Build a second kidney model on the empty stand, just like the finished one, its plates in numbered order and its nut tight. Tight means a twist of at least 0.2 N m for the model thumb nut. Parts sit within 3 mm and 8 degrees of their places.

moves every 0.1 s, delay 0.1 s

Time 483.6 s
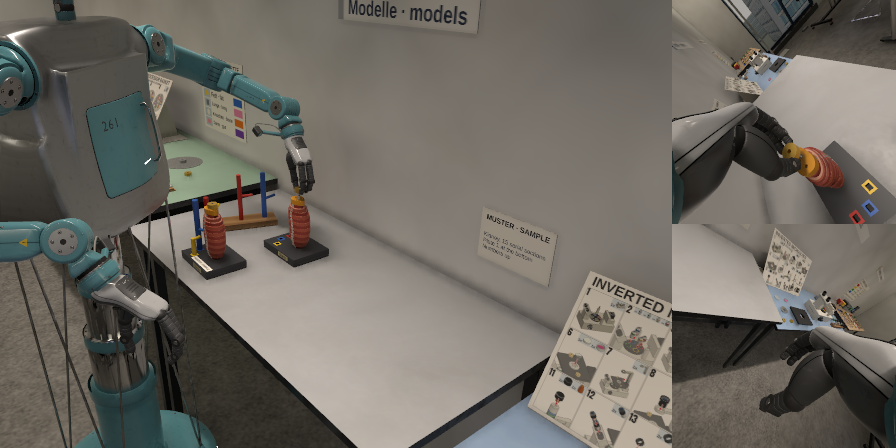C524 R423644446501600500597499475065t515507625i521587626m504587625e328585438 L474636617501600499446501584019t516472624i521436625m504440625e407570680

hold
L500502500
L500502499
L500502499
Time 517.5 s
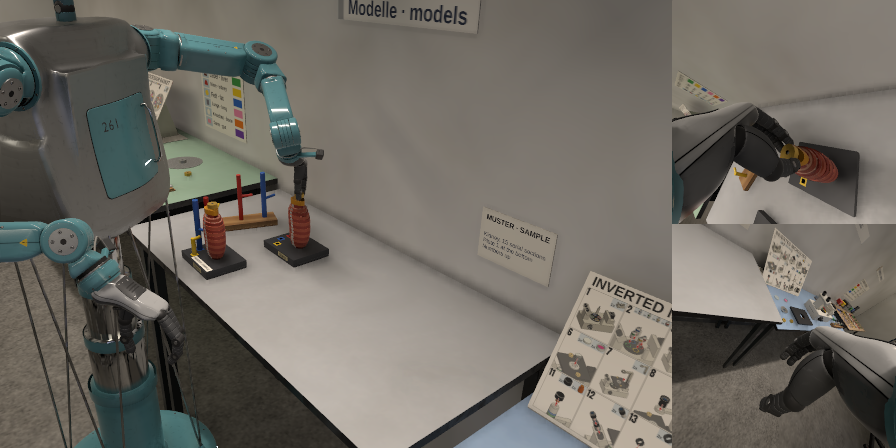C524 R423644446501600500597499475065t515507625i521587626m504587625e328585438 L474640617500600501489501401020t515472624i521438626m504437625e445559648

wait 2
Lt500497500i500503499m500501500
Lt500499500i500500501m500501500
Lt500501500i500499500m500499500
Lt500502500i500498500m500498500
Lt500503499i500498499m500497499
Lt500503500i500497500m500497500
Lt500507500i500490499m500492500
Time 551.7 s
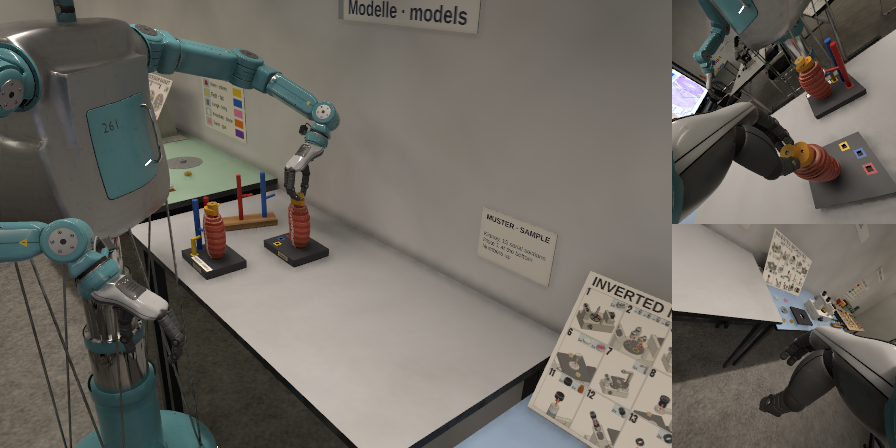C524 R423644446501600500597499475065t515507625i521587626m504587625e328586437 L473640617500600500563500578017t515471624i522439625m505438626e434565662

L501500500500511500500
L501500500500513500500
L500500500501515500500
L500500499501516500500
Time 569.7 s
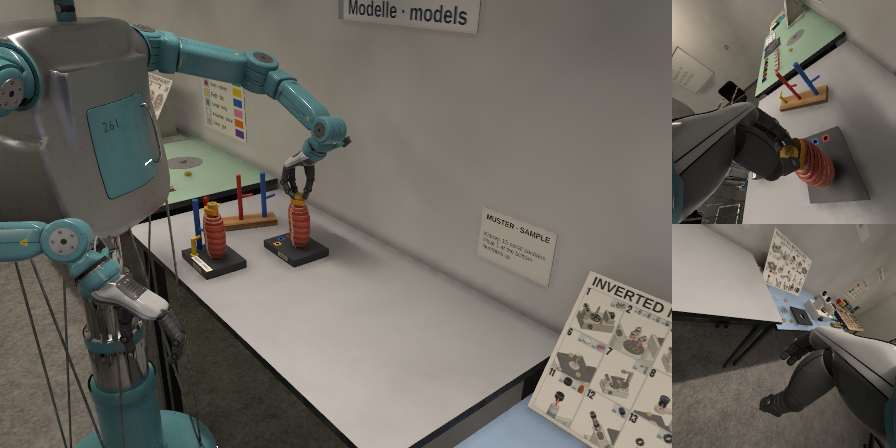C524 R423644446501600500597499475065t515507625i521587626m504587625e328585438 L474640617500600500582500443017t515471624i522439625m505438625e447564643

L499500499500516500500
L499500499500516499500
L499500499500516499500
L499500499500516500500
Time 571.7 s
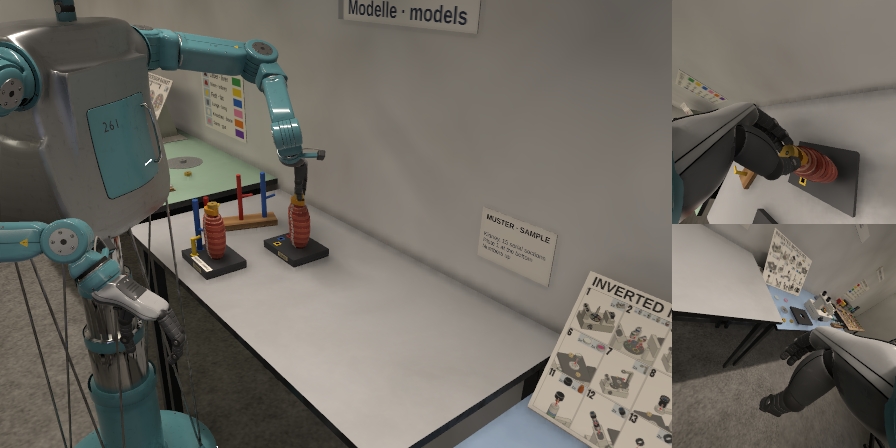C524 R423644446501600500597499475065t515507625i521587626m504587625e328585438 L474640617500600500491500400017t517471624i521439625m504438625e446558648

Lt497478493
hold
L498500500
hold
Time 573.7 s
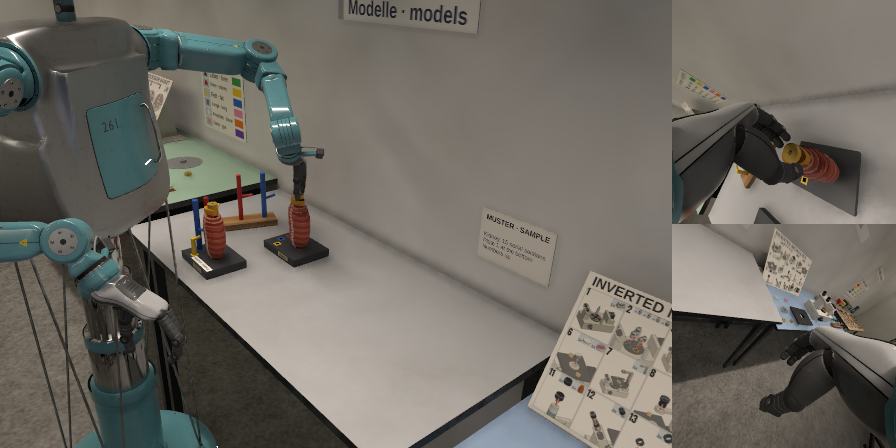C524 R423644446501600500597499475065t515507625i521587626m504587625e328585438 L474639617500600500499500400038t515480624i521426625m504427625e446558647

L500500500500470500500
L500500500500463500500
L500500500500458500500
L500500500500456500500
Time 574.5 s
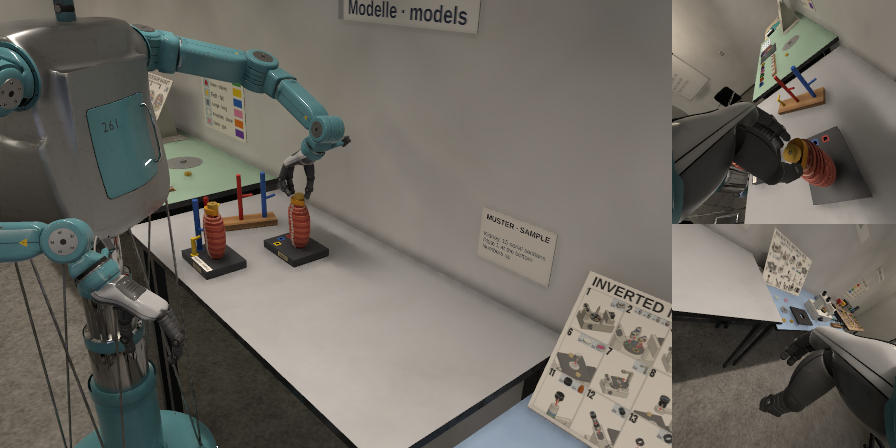C524 R423644446501600500597499475065t515507625i521587626m504587625e328585438 L473639617500600500590500457038t515480624i521426625m504427625e446564644

L500500500500455499500
L500500501499455500500
L500500501499456500500
L500500501500456500500e486497525
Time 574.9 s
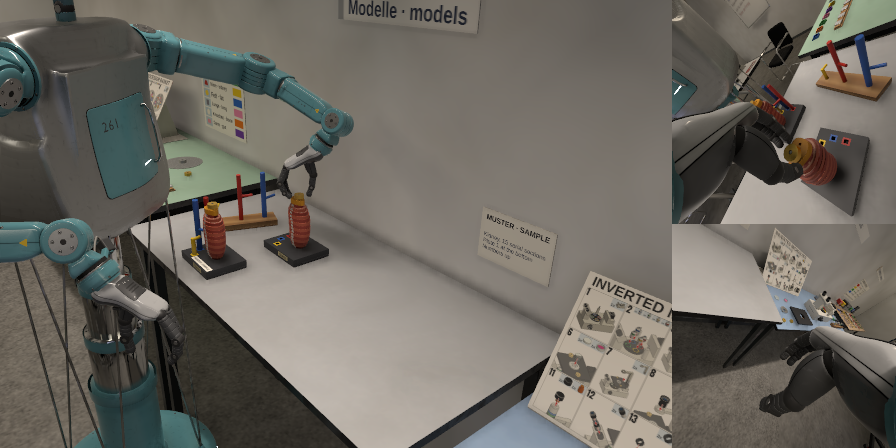C524 R423644446501600500597499475065t515507625i521587626m504587625e328585438 L474639616500600500598500522038t515480624i521426625m504427625e442566651

L500500500500455500500
L500500500499455500500
L500500500499455500500
L500500501500455500500
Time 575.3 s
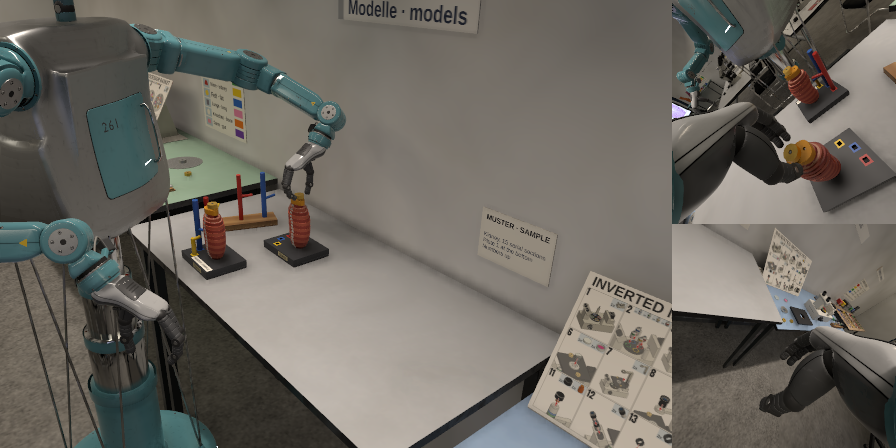C524 R423644446501600500597499475065t515507625i521587626m504587625e328585438 L474639616500600500563500577038t515480624i521426625m504427625e433564664

L499500500500456500500
L499500500499456499500
L499500500499456499500
L499500500500460499500
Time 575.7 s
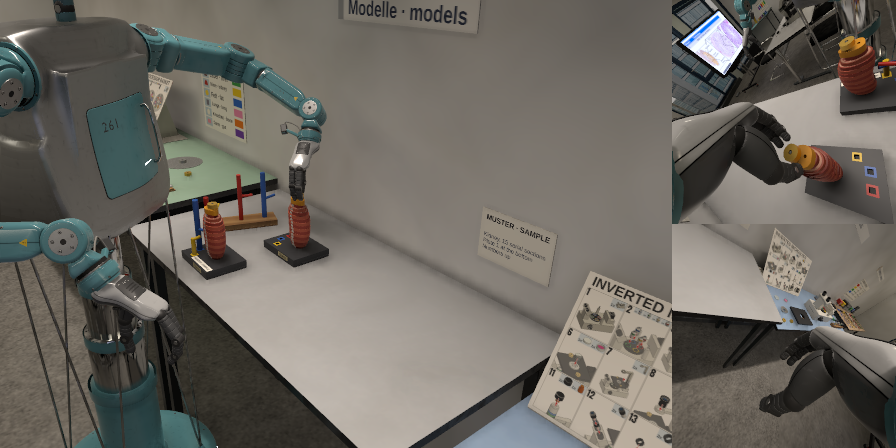C524 R423644446501600500597499475065t515507625i521587626m504587625e328585438 L474639617500600501511499599038t515480624i521426625m504427625e425561672

L499500499500466499500
L499501499499474500500
L499502499499480500500
L500502499500486500500
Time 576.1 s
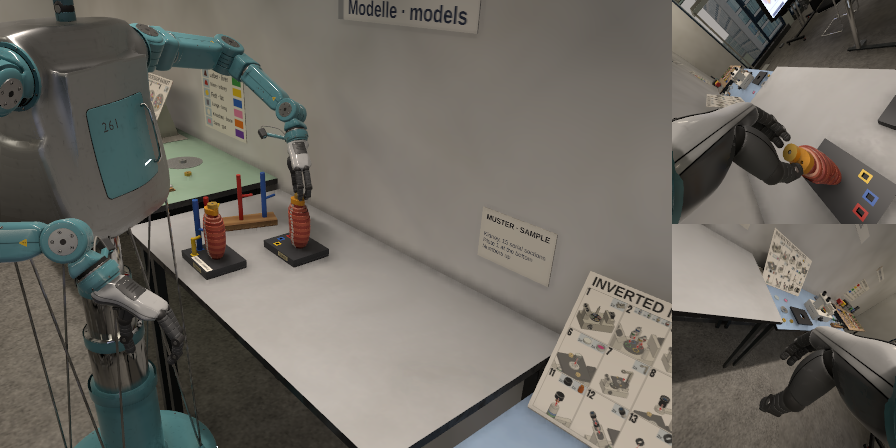C524 R423644446501600500597499475065t515507625i521587626m504587625e328585438 L474640617500600500458500591038t515480624i521426625m504427625e417557679

L500502500500491500500
L500502500500495500500
L499502499500497500500
hold
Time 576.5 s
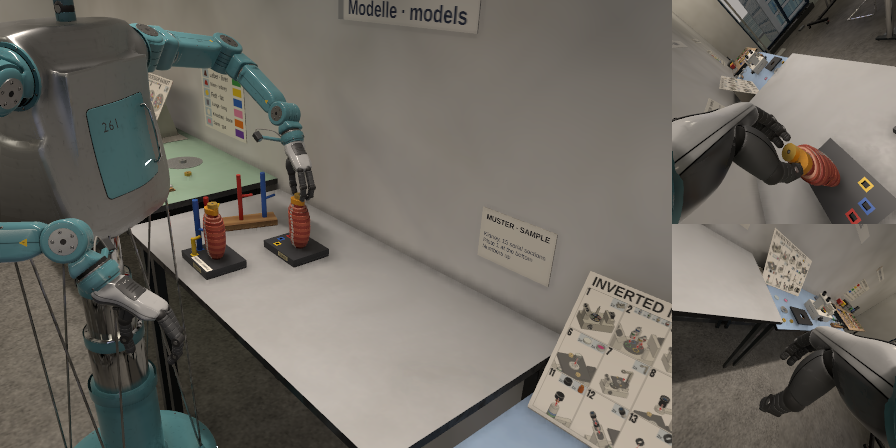C524 R423644446501600500597499475065t515507625i521587626m504587625e328585438 L474640617500600500447500585038t515480624i521426625m504427625e417557679

hold
hold
Lt500495500i500505500m500505500
hold
Lt500495500i500505500m500505500
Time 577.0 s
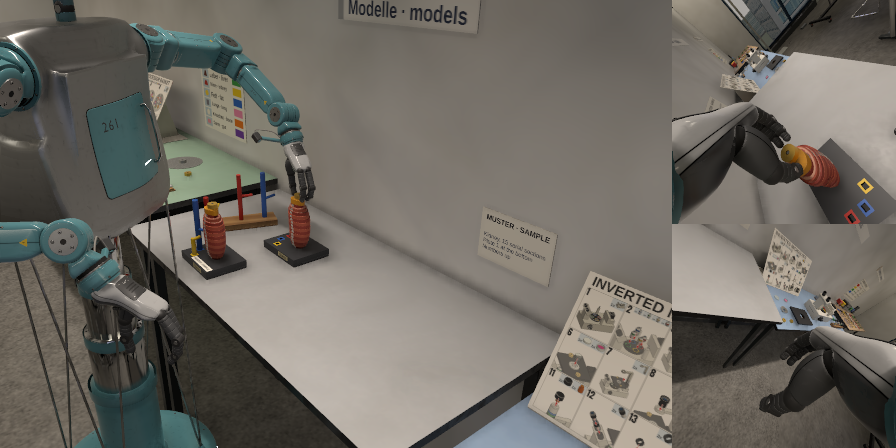C524 R423644446501600500597499475065t515507625i521587626m504587625e328585438 L474641616500600500446500584033t515478624i521429625m504429625e416557679

Lt500496500i500505500m500505500
Lt500496500i500505500m500505500
Lt500496500i500505500m500505500
Lt500501500i500505500m500505500
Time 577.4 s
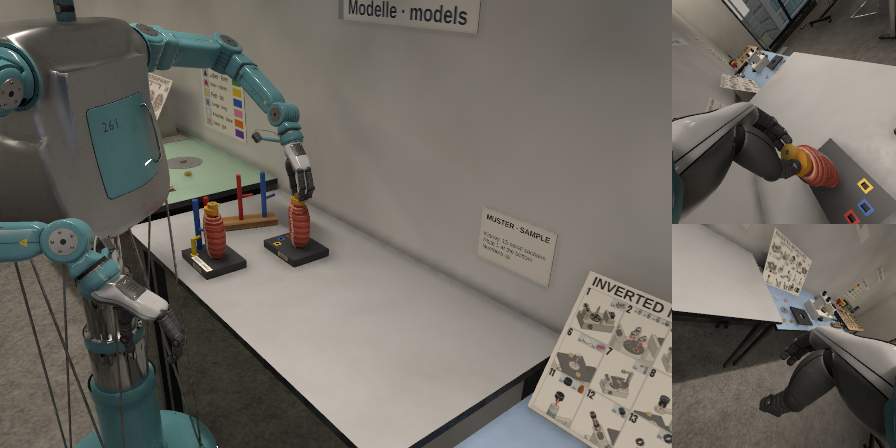C524 R423644446501600500597499475065t515507625i521587626m504587625e328585438 L474641616500600500446500584023t515473624i521435625m504436625e416557679

Li500506500m500505500
Lt500499500i500501500m500501500
Lt501489498i500506498m500502499
Lt502480495i499511496m500504498
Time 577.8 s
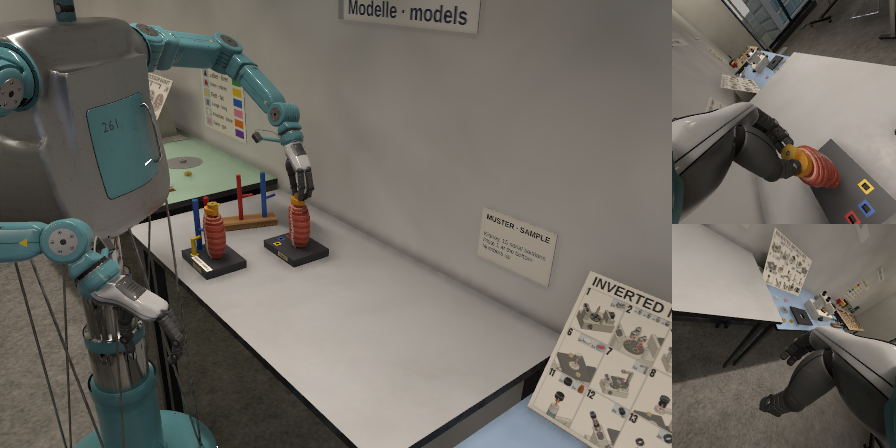C524 R423644446501600500597499475065t515507625i521587626m504587625e328585438 L474641616500600500446500584021t515474625i521437626m504439626e417557679

Lt502475492i499516494m500507496
Lt502477492m501508496
L500500500500501500500t503477492i499517493m501509496
L500499500500504500500i499517494m501508497
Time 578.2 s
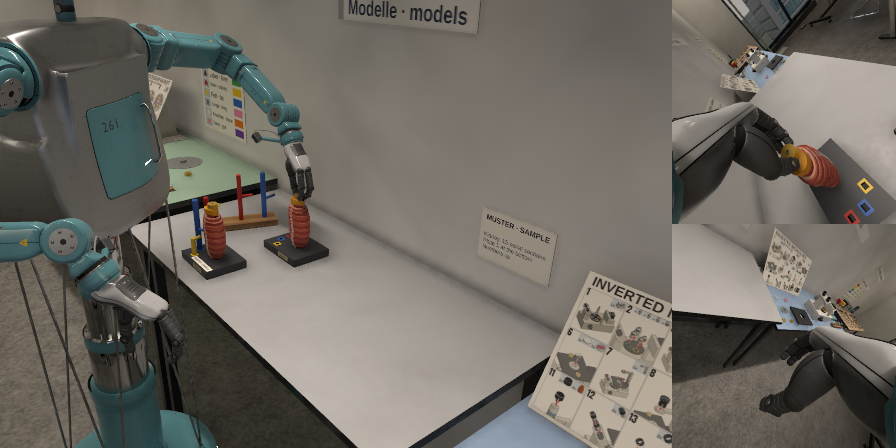C524 R423644446501600500597499475065t515507625i521587626m504587625e328585438 L474641616500600500447500585017t515471624i521438625m504439625e417557679

L500499500500507500500t503477492
L500500500500510500500
L499500500500512500500
L499499500500514500500
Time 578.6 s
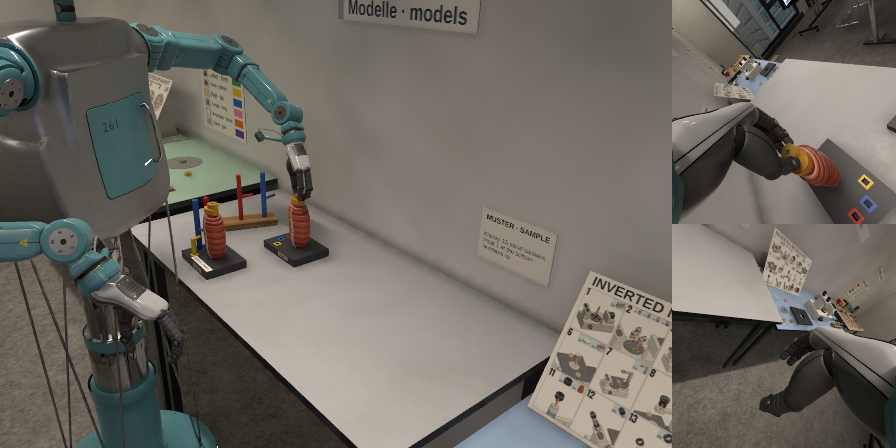C524 R423644446501600500597499475065t515507625i521587626m504587625e328585438 L474641616500600500458500591017t517471624i521438626m504440625e418558678

L499500500500515500500
L499500500500516500500
L499499500500516500500
L499499500500516500500
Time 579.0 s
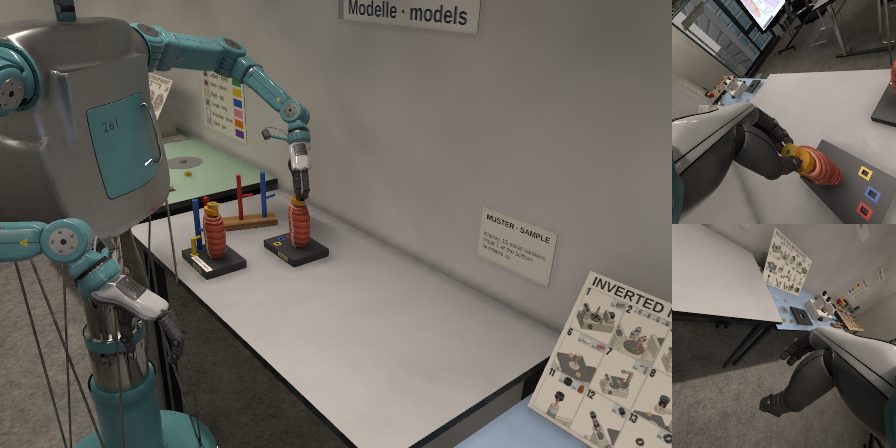C524 R423644446501600500597499475065t515507625i521587626m504587625e328585438 L474641616500600500480500598016t518470624i521437626m504440625e420559677

L499499500500516500500t498477492i499518493e510501493
L499499500500516500500
L499499500501516500500
L499499501501516500500
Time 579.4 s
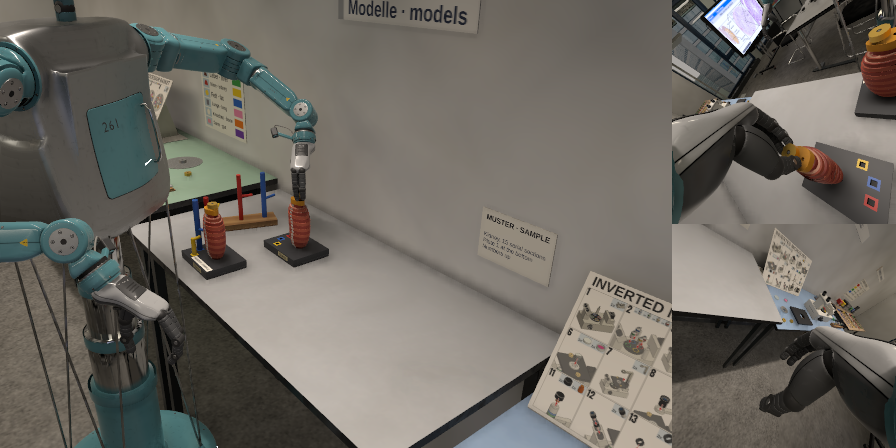C524 R423644446501600500597499475065t515507625i521587626m504587625e328585438 L474641616501600500503500600016t518471624i520437626m504441625e424560674

L499499501500516500500
L499499501500516500500
L499499501500516500500
L499500501501515500500t497477492m500506498
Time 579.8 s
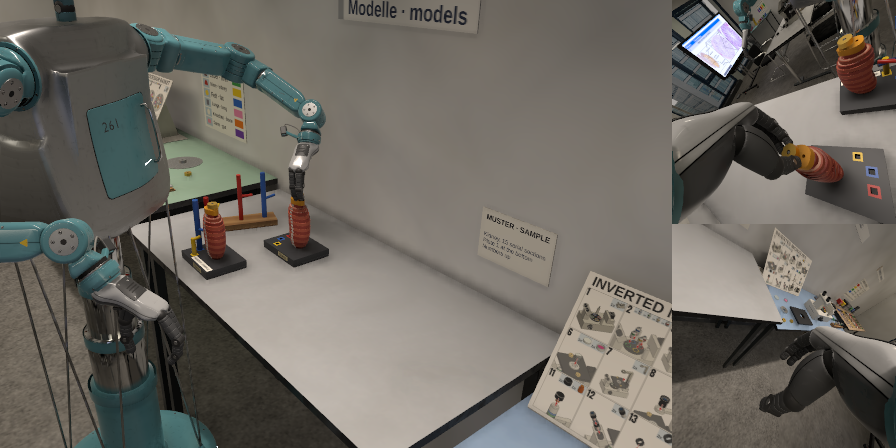C524 R423644446501600500597499475065t515507625i521587626m504587625e328585438 L474641616501600499526501597016t518470624i520437626m504441625e427562670

L499500501501515500500
L499500501501516500500
L499500501500516500500
L500500501500516500500t496477492
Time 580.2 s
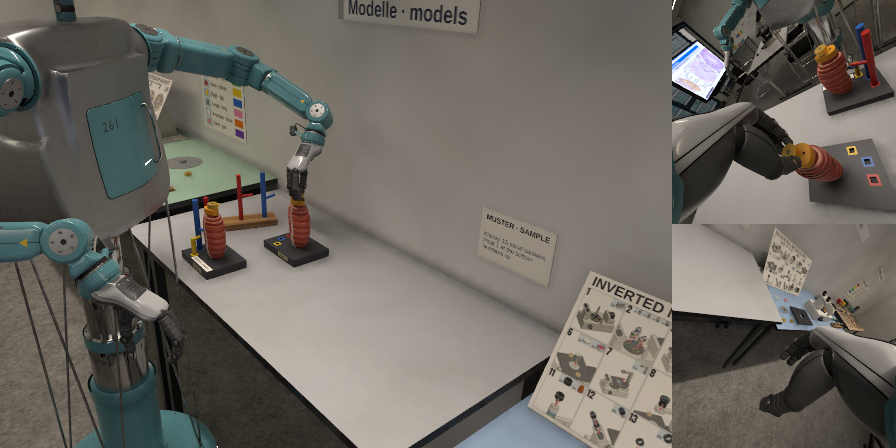C524 R423644446501600500597499475065t515507625i521587626m504587625e328585438 L474641616501600499546500589016t518471624i520437626m504442625e431564666

L500500501501515500500
L499500501501513500500
L499500501501510500500t495477492i500519493
L500500501501507500500
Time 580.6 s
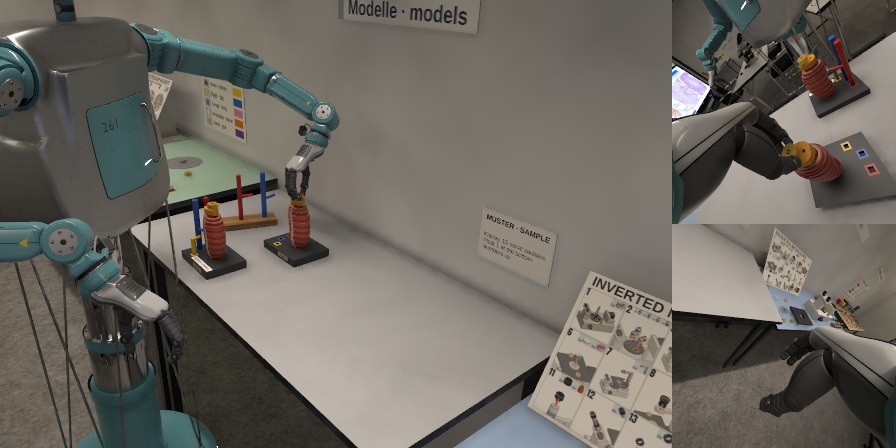C524 R423644446501600500597499475065t515507625i521587626m504587625e328585438 L474641616500600500562500579016t518470624i521437626m504442625e434564662

L500500501500505500500
Lt494478492
hold
hold
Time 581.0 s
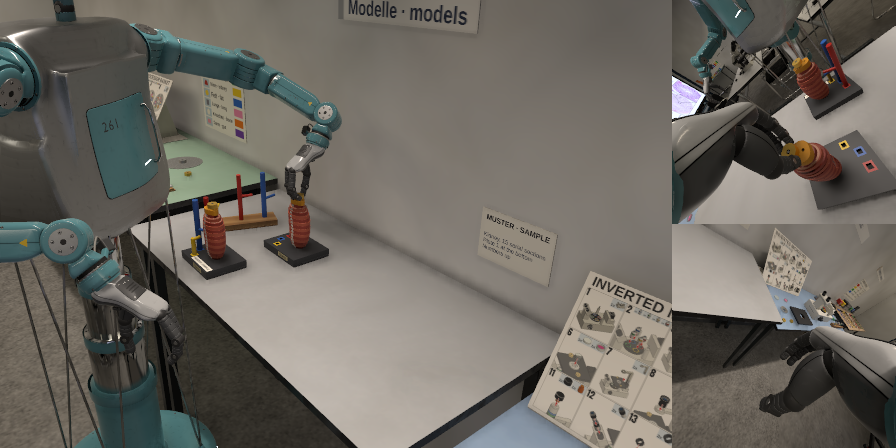C524 R423644446501600500597499475065t515507625i521587626m504587625e328585438 L474641616500600499565500576015t517470624i522437626m503441625e435565662

L500499500501502500500t494473489i498522491m501508496
L499499500501504500500t495472488
L500499500500506500500t495471488i498523491
L500499500500507500500
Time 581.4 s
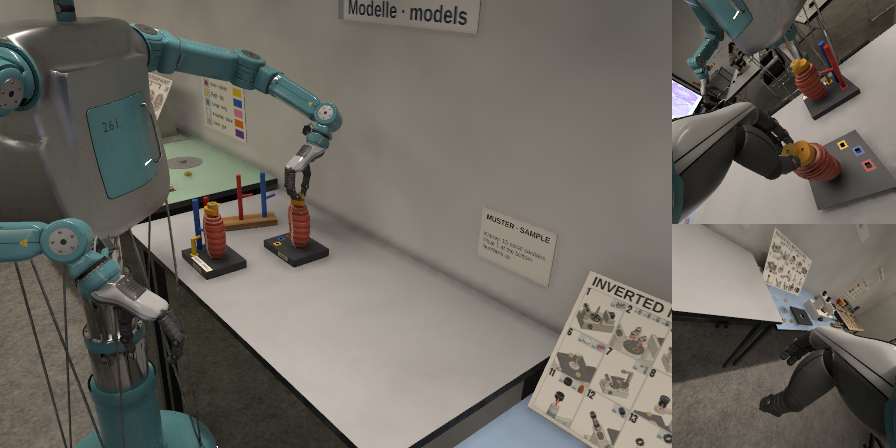C524 R423644446501600500597499475065t515507625i521587626m504587625e328585438 L474641616500600500568500573015t517469624i522438626m503441625e436565661

L500499500500508500500
L500499500500509500500
L500499500500510500500
L500499500500510500500
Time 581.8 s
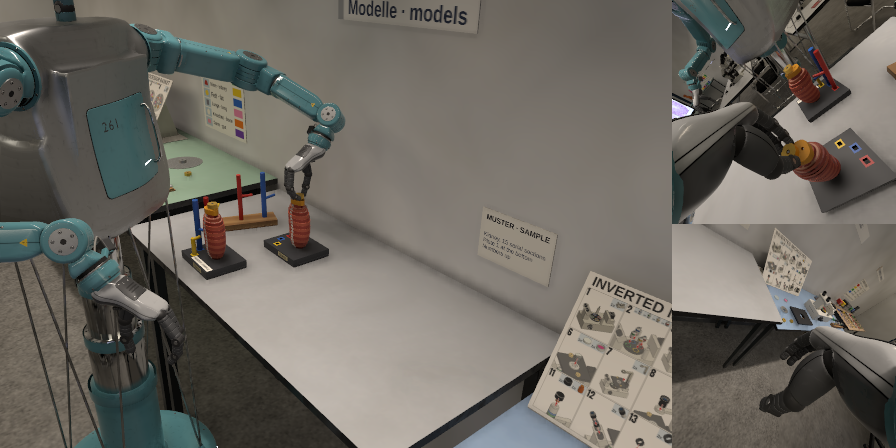C524 R423644446501600500597499475065t515507625i521587626m504587625e328585438 L474641616500600500576500565015t517469624i522438626m503441625e437565658

L500499500500510500500
L500499500500510500500t494472488i498523490
L499499500500509499500
L499499500500508499500
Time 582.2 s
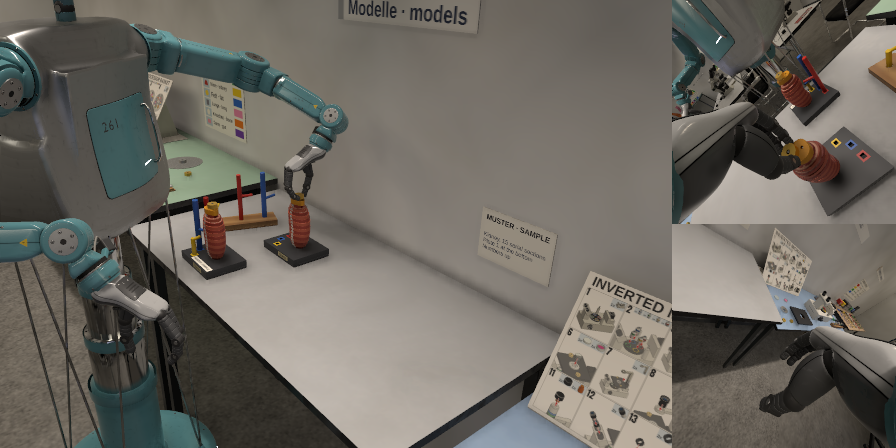C524 R423644446501600500597499475065t515507625i521587626m504587625e328585438 L474641616500600500584500554015t517469624i521437626m503441625e439565656

L500499500500506500500
L500499500500504500500
Lt493472488m502509496
hold
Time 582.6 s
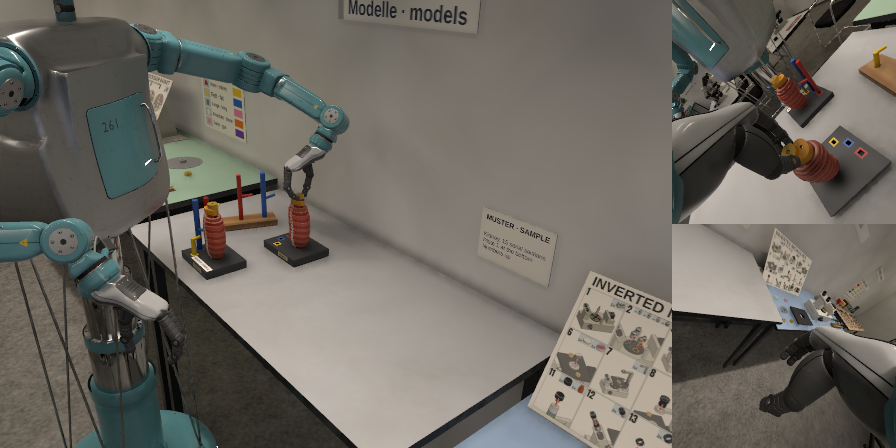C524 R423644446501600500597499475065t515507625i521587626m504587625e328585438 L473640617500600499587500550015t517469624i520437626m503441625e440566655

hold
hold
Lt492471488
hold
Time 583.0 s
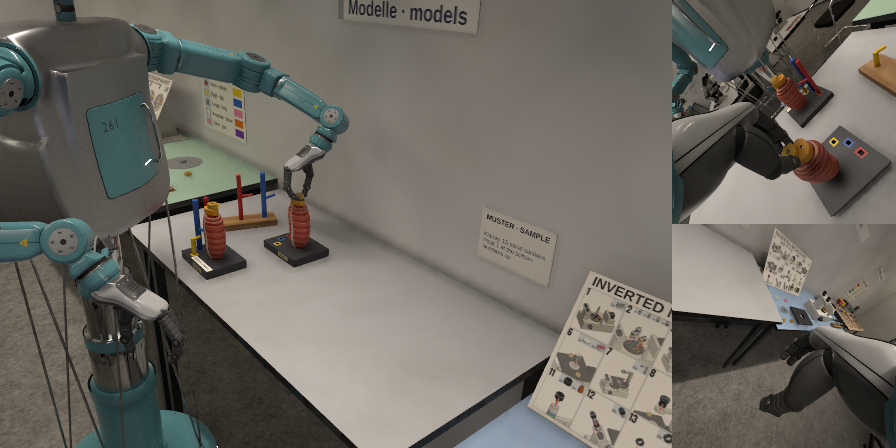C524 R423644446501600500597499475065t515507625i521587626m504587625e328585438 L473640617500600499587500550015t517470624i520437626m503441625e440566655

hold
L500499499501503500500t493468486i499525489m502510495
L500499499501504500500t493467485i499526488
L500499499500506500500i496523490m501511495
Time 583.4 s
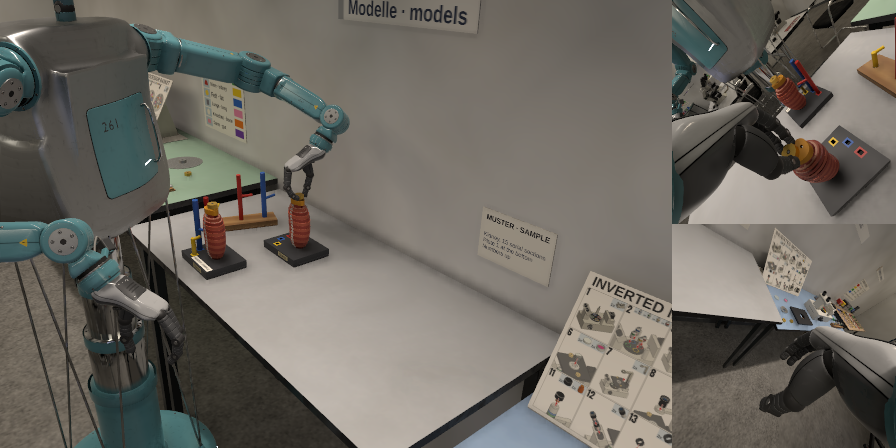C524 R423644446501600500597499475065t515507625i521587626m504587625e328585438 L474640616500600500588500548013t514469624i529443624m504440625e440565654

L500499499500508500500t496467485i491516493m501512494
L500499499500510500500
L499499498500511500500t500468486m501514493
L499499498500511500500i494521490
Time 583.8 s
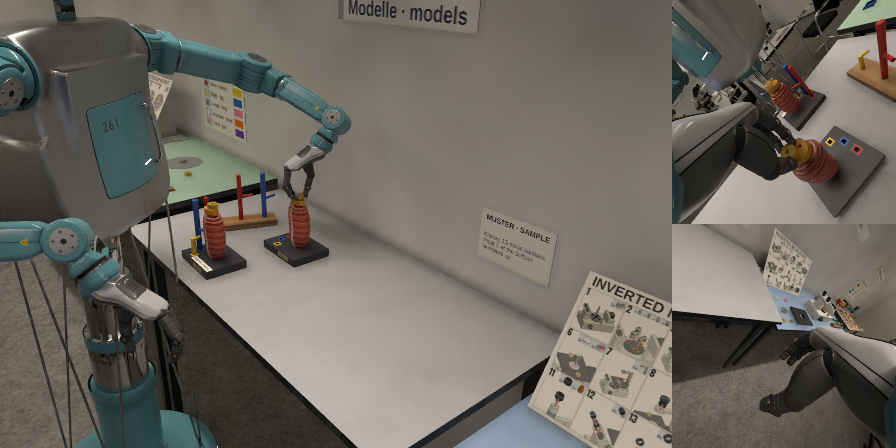C524 R423644446501600500597499475065t515507625i521587626m504587625e328585438 L474640617500600500593500538015t512469624i524440625m503439626e441566652

L500499498500511500500
L500499498500511500500t500467485i498524489
L501499496499511499500
L501499496500511500500
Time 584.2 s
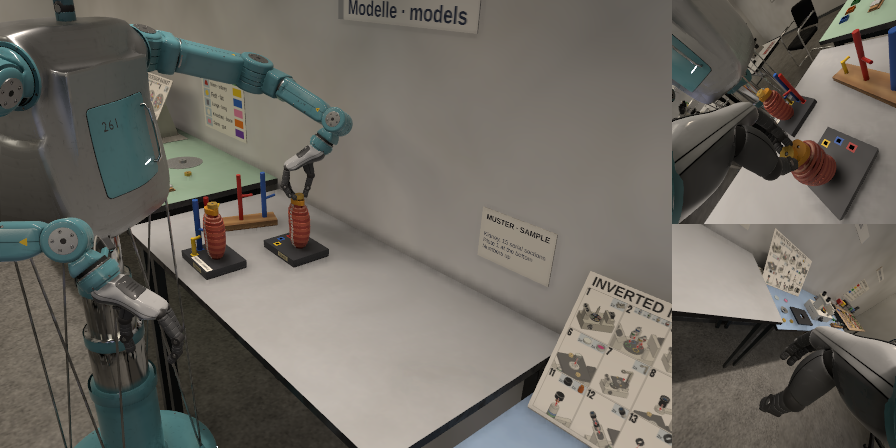C524 R423643446501600500597499475065t515507625i521587626m504587625e328585438 L473640617500600500597500524013t513469624i526445624m503438626e443566650

L500499496500510500500i494515493m502516493
L500499497500509500500i493511495m503518492
L500498496499508499500
L500498495499506499500
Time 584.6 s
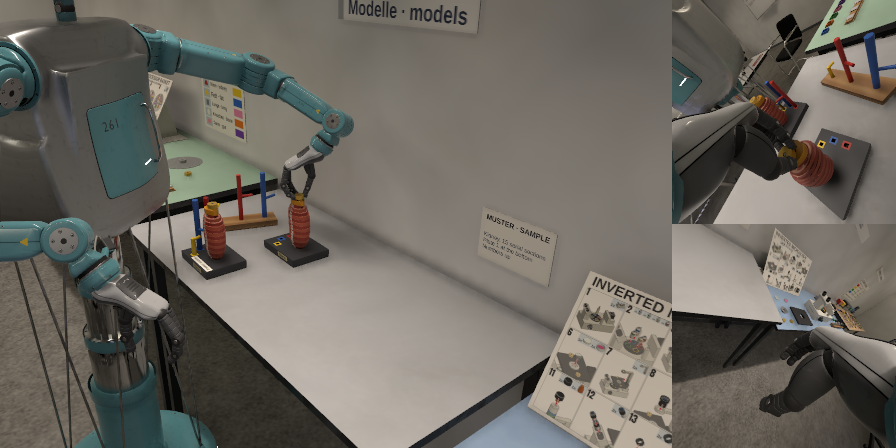C524 R423643446501600500597499475065t515507625i521587626m504587625e328585438 L473640618500600501599500512013t512469624i522446624m505436627e443565649

L500499494499504500500t502467485i498514493m500519491
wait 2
Lt501475491i498510496m500514494
Lt500491498i499503499m500505498
Lt500501500i500499500m500499500
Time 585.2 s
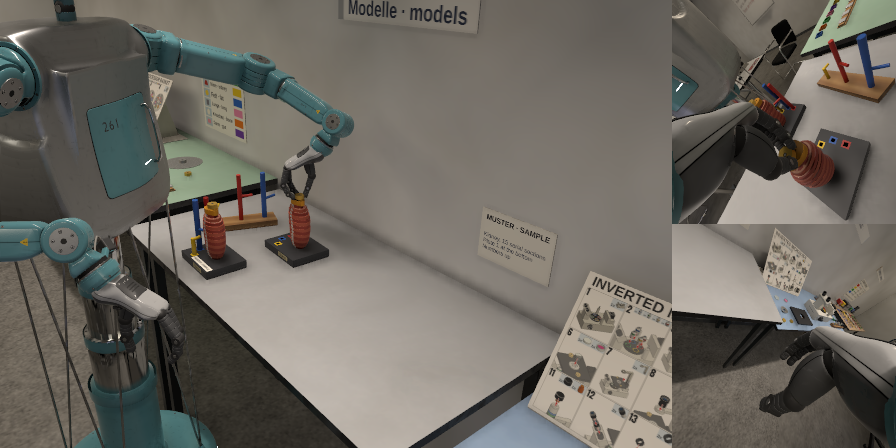C524 R423643446501600500597499475065t515507625i521587626m504587625e328585438 L474640618500600500600500509014t513470624i523446624m505436627e444565648

Li500499500m501498500
Lt499501499i500498500m501498500
L500499496t499501499i500498500m500497500
Lt499504499i500494500m500495499
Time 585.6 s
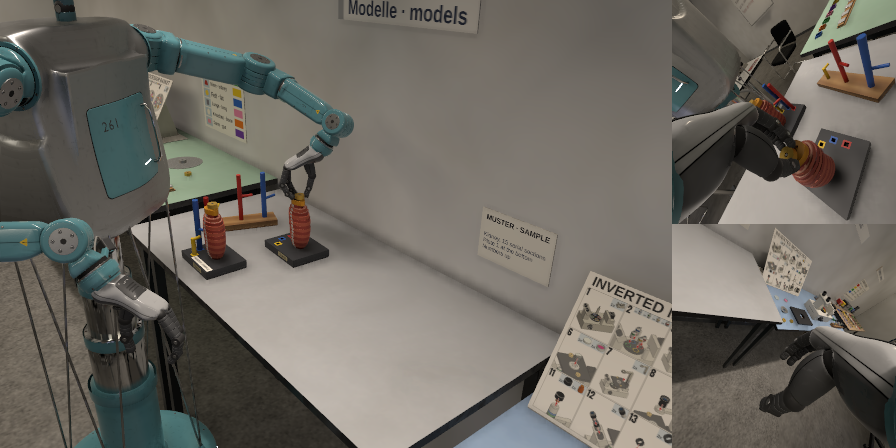C524 R423643446501600500597499475065t515507625i521587626m504587625e328585438 L473640617500600500600500508020t514473624i524442624m505433627e444565648

Lt500509500i500485501m499491499
Lt501512500i497479500m499491499
Lt502508500i497485500
Lt501502500i498495500
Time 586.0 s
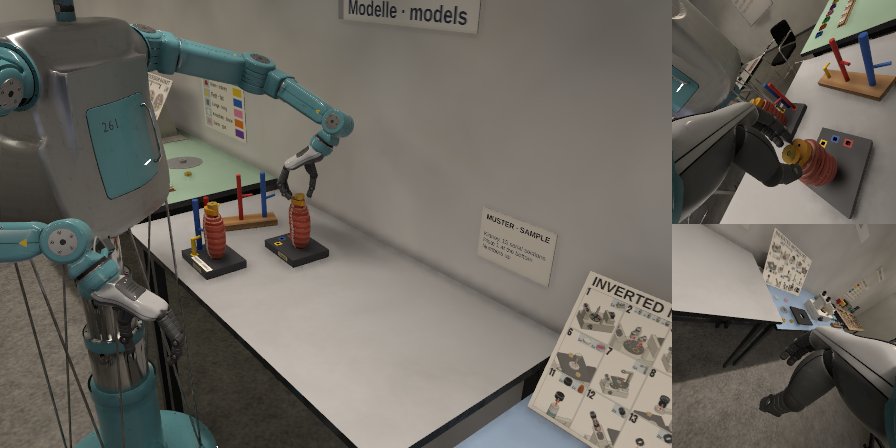C524 R423644446501600500597499475065t515507625i521587626m504587625e328585438 L473640616500600500600500508046t514484624i522423625m504424626e444565648

Li499501501
hold
Lm500501500
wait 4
L500501500
hold
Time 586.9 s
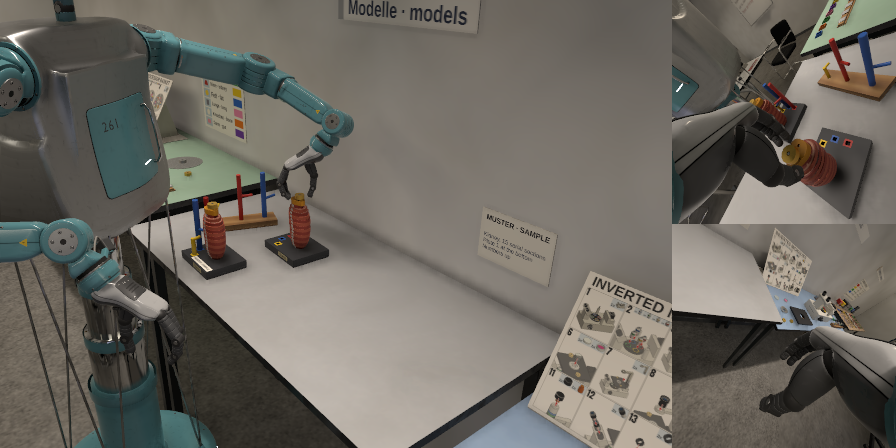C524 R423644446501600500597499475065t515507625i521587626m504587625e328585438 L473640616500600500600500508044t515483624i521424626m504424625e444565648

hold
hold
L501500499t500496501i500506500m500505500
L502500499
L501500499t500495500
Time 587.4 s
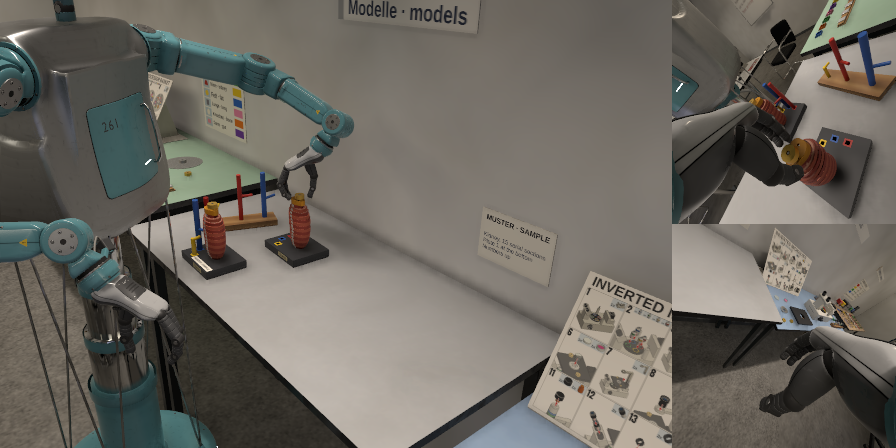C524 R423644446501600500597499475065t515507625i521587626m504587625e328585438 L474640616500600500600500508038t515481625i521428626m504428626e444566647

Li500503499
Lt501491498i500506499m500504499
Lt500496500i500505500m500505500
Lt500497500m500505500
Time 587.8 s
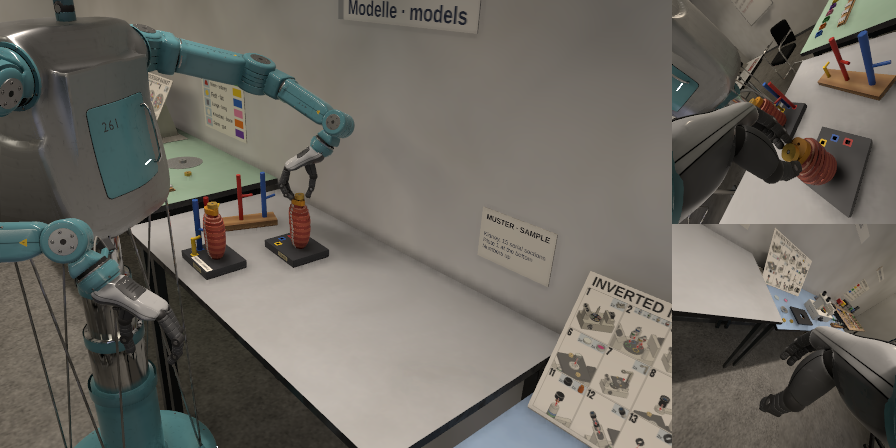C524 R423644446501600500597499475065t515507625i521587626m504587625e328585438 L474640616500600500600500508026t515474624i521434625m504432625e444566647

Lt500498501i500503501m500504501
Lt500497500i500504500m500505500
Lt500499500i500506500m500505500
Lt500501500i500500499m500506500
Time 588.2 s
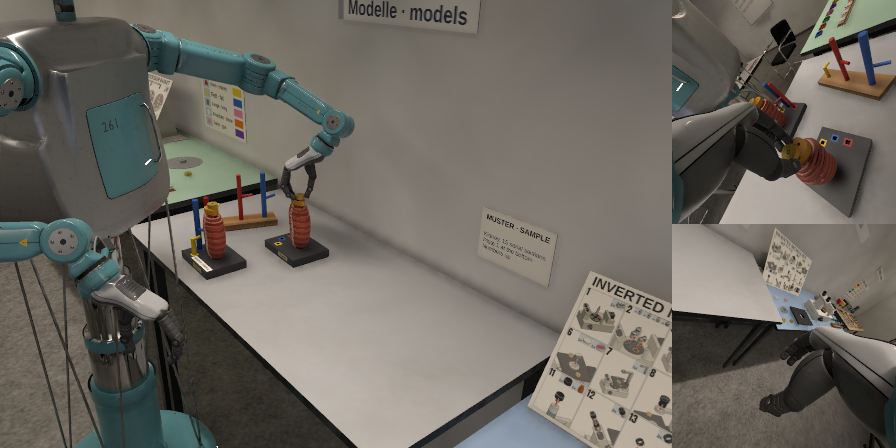C524 R423644446501600500597499475065t515507625i521587626m504587625e328585438 L474640616500600500600500508021t515473624i521436626m504438626e444566647

Lt500498499i500503499m500501499
L501501500t501484496i499510497m500504498
Lt502475492i499517495m500507496
hold
L500500500500501500500
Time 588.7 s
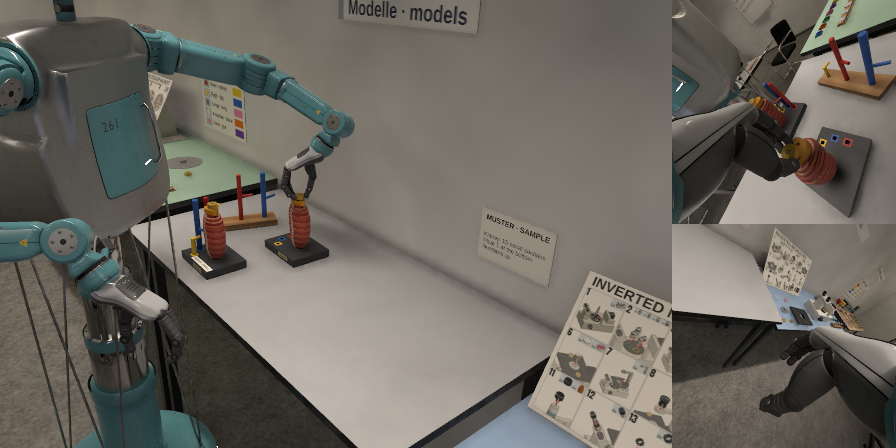C524 R423644446501600500597499475065t515507625i521587626m504587625e328585438 L474640616500600500600500508018t514471624i521437626m504439625e444566647

L500500500500502500500i499516494
L500501500500503500500t504478493m501507497
L501501500500505500500
L501501500500507499500
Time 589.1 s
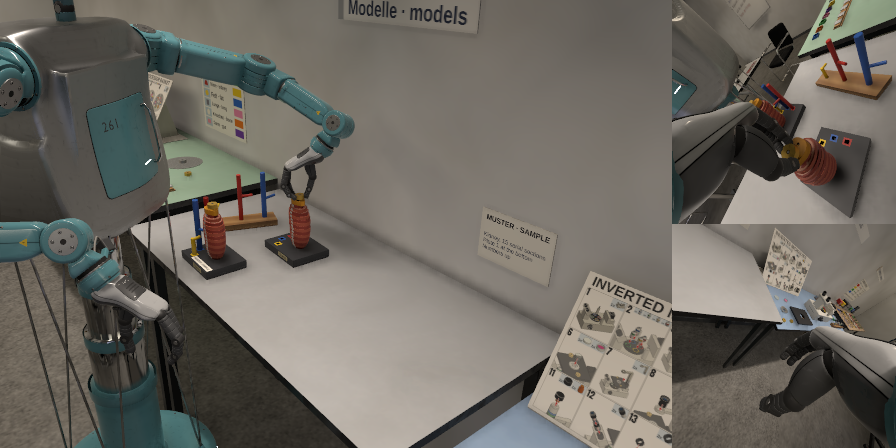C524 R423644446501600500597499475065t515507625i521587626m504587625e328585438 L474640616500600500600500503018t515471624i521437626m504439625e445566646

L501501500500509499500t503475491i499518493m500508497
L500501501500510500500t503473489i499521492m500509496
L500501501500510500500t503470488i499523491m500510496
L500501501501510500500t502470488m501509496
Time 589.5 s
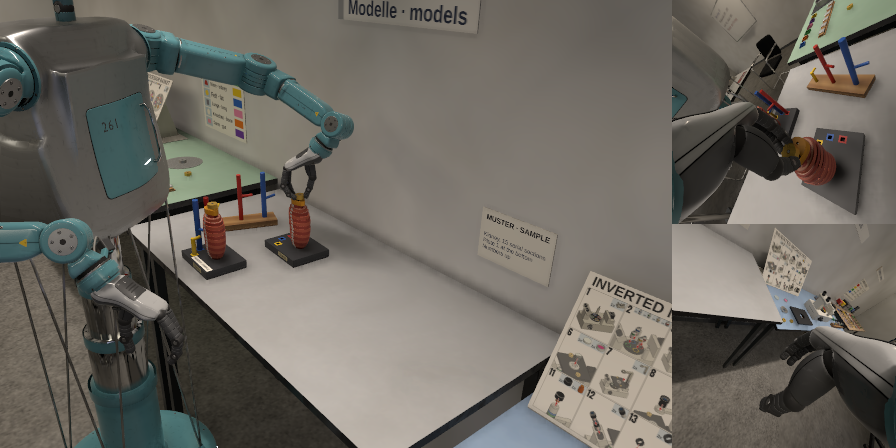C524 R423644446501600500597499475065t515507625i521587626m504587625e328585438 L474640616500600499599500490017t517470624i521437626m504440625e445565645

L500501501501510500500
L501501501500510500500t500470488
L501501502500509500500
L501501502500508500500
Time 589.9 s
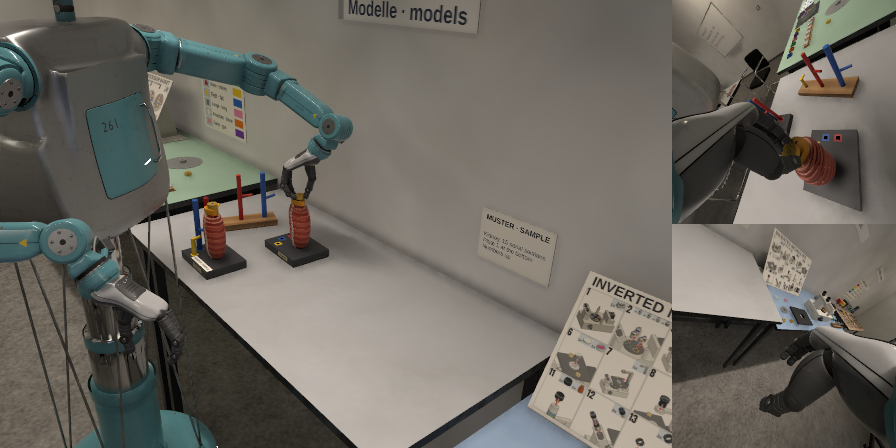C524 R423644446501600500597499475065t515507625i521587626m504587625e328585438 L474640616500600500597500476016t518470624i520436626m504441624e446565644

L501501502500506500500
L501501502500504500500
Lt497471488i500524490m500506497
hold
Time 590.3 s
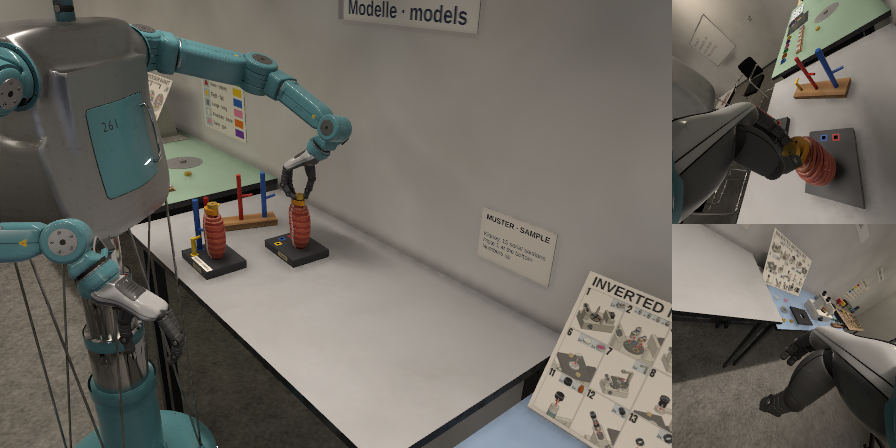C524 R423644446501600500597499475065t515507625i521587626m504587625e328585438 L474640616500600500596500471016t519470624i521436626m504442624e446565643

hold
Lt498485495i498513496m501503499
L500500501500501500500t501500500i498499500m501501500
Lt502502500i498498500m501500500
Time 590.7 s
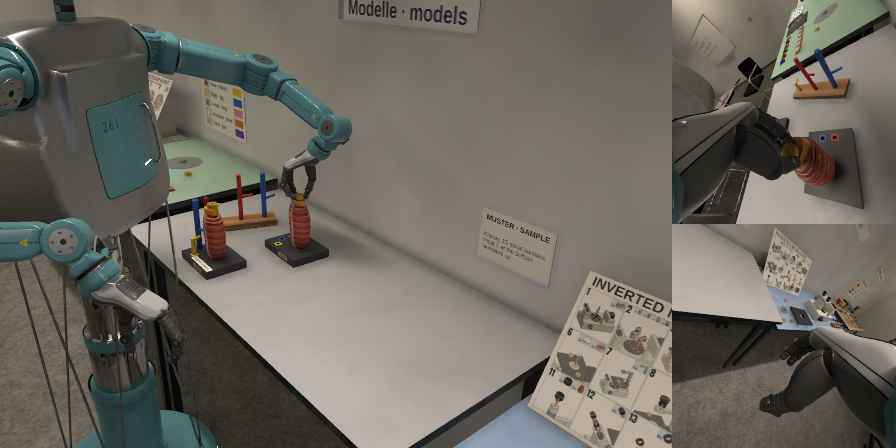C524 R423644446501600500597499475065t515507625i521587626m504587625e328585438 L474640616500600500595500470017t517470624i522436626m503440625e446565644

Lt501502500i499498500m500500499
Lt501501500i499498500m500499499
Lt500502500i499497500m500498499
Lt499508500i499492499m501489500
Lt498512500i500489499m501484500
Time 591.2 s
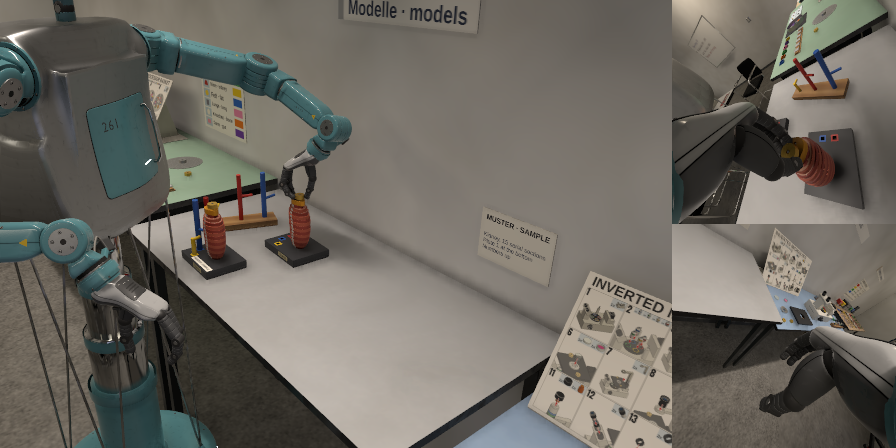C524 R423644446501600500597499475065t515507625i521587626m504587625e328585438 L474641616500600500595500470024t519473624i521432626m503437624e446565644

Lt497509500m500487501
Li500496500m500494501
hold
hold
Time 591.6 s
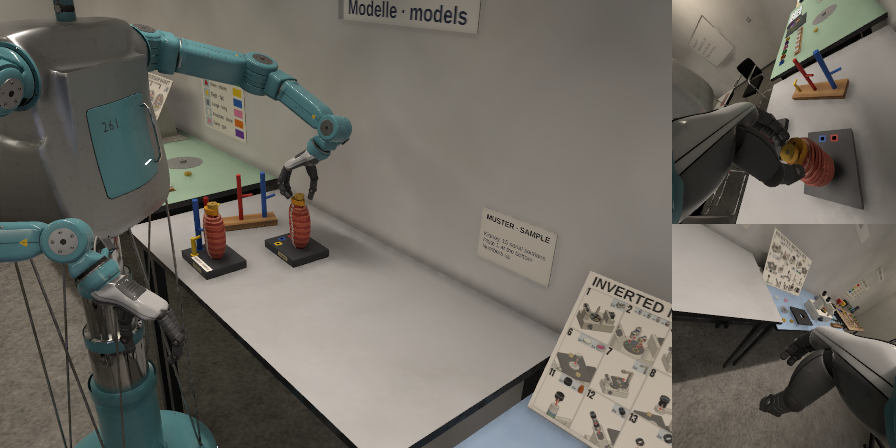C524 R423644446501600500597499475065t515507625i521587626m504587625e328585438 L474641616500600500595500470046t516484624i521423625m504423625e446565644

hold
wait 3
L500494500
L500487500
L500482501
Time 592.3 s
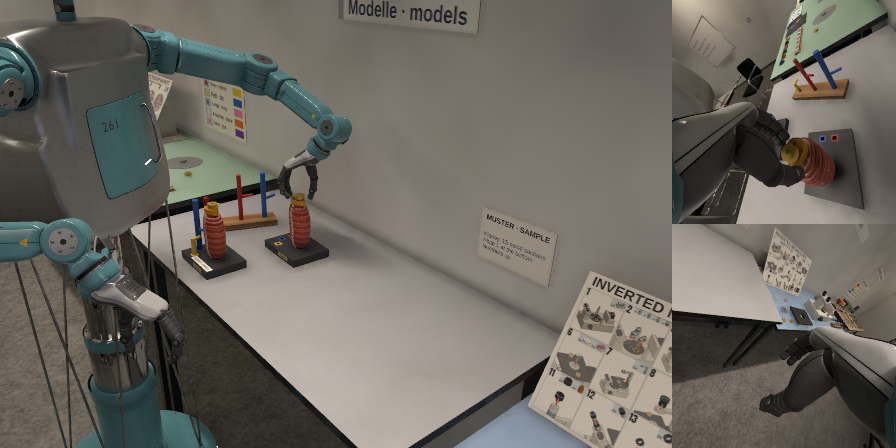C524 R423644446501600500597499475065t515507625i521587626m504587625e328585438 L474639616500600500595500470046t516484624i521423625m504423625e446564644

L500482502
L500486501
L500492500
L500497499
